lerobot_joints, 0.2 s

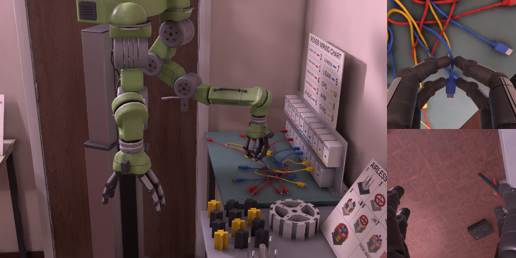R joints 63 5 78 36 106 164 39, 297 -618 265, 0 0 -100, 100 7 0, 126, tips 18 -74 147, 18 74 147, -18 74 147, -18 -74 147. L joints -3 -36 85 46 39 -118 96, 438 179 81, -1 1 -100, -60 -80 0, 2, tips 18 10 146, 18 -8 145, -18 -14 147, -18 14 148. Torso joints 815. Base. Camera 847 -1629 918, -33 87 -37, 93 36 1
{"right_j1.pos": 62.8, "right_j2.pos": 4.6, "right_j3.pos": 77.7, "right_j4.pos": 35.7, "right_j5.pos": 106.0, "right_j6.pos": 163.7, "right_j7.pos": 39.1, "right_grip.pos": 100, "right_thumb_x.pos": 18.4, "right_thumb_y.pos": -73.8, "right_thumb_z.pos": 146.7, "right_index_x.pos": 18.4, "right_index_y.pos": 73.7, "right_index_z.pos": 146.7, "right_middle_x.pos": -18.4, "right_middle_y.pos": 73.7, "right_middle_z.pos": 146.7, "right_ring_x.pos": -18.4, "right_ring_y.pos": -73.7, "right_ring_z.pos": 146.7, "left_j1.pos": -3.1, "left_j2.pos": -35.9, "left_j3.pos": 84.9, "left_j4.pos": 46.1, "left_j5.pos": 39.0, "left_j6.pos": -117.5, "left_j7.pos": 95.9, "left_grip.pos": 2, "left_thumb_x.pos": 18.4, "left_thumb_y.pos": 9.8, "left_thumb_z.pos": 145.7, "left_index_x.pos": 18.4, "left_index_y.pos": -8.3, "left_index_z.pos": 145.5, "left_middle_x.pos": -18.4, "left_middle_y.pos": -14.4, "left_middle_z.pos": 147.1, "left_ring_x.pos": -18.4, "left_ring_y.pos": 13.6, "left_ring_z.pos": 147.6, "t1.pos": 814.5, "forward.pos": 0.0, "left.pos": 0.0, "turn_left.pos": 0.0}

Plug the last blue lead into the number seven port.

{"right_j1.pos": 62.8, "right_j2.pos": 4.6, "right_j3.pos": 77.7, "right_j4.pos": 35.7, "right_j5.pos": 106.0, "right_j6.pos": 163.7, "right_j7.pos": 39.1, "right_grip.pos": 100, "right_thumb_x.pos": 18.4, "right_thumb_y.pos": -73.8, "right_thumb_z.pos": 146.7, "right_index_x.pos": 18.4, "right_index_y.pos": 73.6, "right_index_z.pos": 146.7, "right_middle_x.pos": -18.4, "right_middle_y.pos": 73.6, "right_middle_z.pos": 146.7, "right_ring_x.pos": -18.4, "right_ring_y.pos": -73.6, "right_ring_z.pos": 146.7, "left_j1.pos": -2.2, "left_j2.pos": -34.2, "left_j3.pos": 83.7, "left_j4.pos": 46.4, "left_j5.pos": 39.5, "left_j6.pos": -118.7, "left_j7.pos": 86.1, "left_grip.pos": 1, "left_thumb_x.pos": 18.3, "left_thumb_y.pos": 9.7, "left_thumb_z.pos": 146.5, "left_index_x.pos": 18.4, "left_index_y.pos": -7.8, "left_index_z.pos": 146.1, "left_middle_x.pos": -18.4, "left_middle_y.pos": -9.4, "left_middle_z.pos": 145.1, "left_ring_x.pos": -18.4, "left_ring_y.pos": 7.6, "left_ring_z.pos": 145.6, "t1.pos": 814.5, "forward.pos": 0.1, "left.pos": 0.1, "turn_left.pos": 0.0}
